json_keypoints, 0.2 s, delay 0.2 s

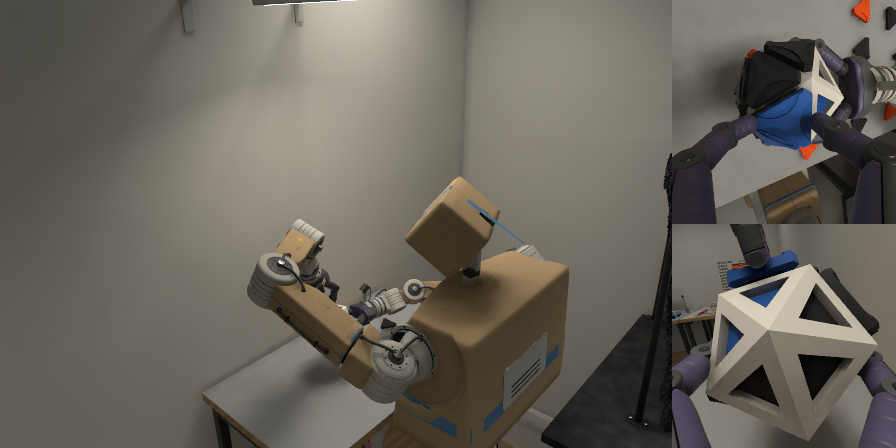R 459 16 162, 15 99 8, 98 -14 -15, 87, tips 0 -51 145, 0 52 146. L 452 50 228, 13 -38 -92, -17 -92 36, 43, tips 0 29 146, 0 -30 146. Base. Camera -529 935 1020, 67 -64 -38, -71 -70 -5
{"right": {"points": [440.7, -102.6, 151.7, 406.6, 23.0, 169.3, 511.0, 8.3, 153.8], "thumb": [0.0, -51.4, 145.2], "index": [0.0, 51.8, 145.9]}, "left": {"points": [436.0, 95.5, 337.9, 446.8, 21.1, 239.2, 457.2, 78.6, 216.8], "thumb": [0.0, 29.4, 145.7], "index": [0.0, -29.7, 146.3]}, "base": [0.0, 0.0, 0.000]}

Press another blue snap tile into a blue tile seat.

{"right": {"points": [440.4, -102.6, 152.3, 413.4, 21.9, 168.9, 503.5, 9.2, 155.6], "thumb": [0.0, -22.1, 143.6], "index": [0.0, 2.2, 135.3]}, "left": {"points": [437.7, 90.7, 326.7, 449.8, 23.0, 225.5, 457.7, 67.0, 208.4], "thumb": [0.0, 21.1, 143.8], "index": [0.0, -17.6, 143.9]}, "base": [0.1, 0.0, 0.000]}
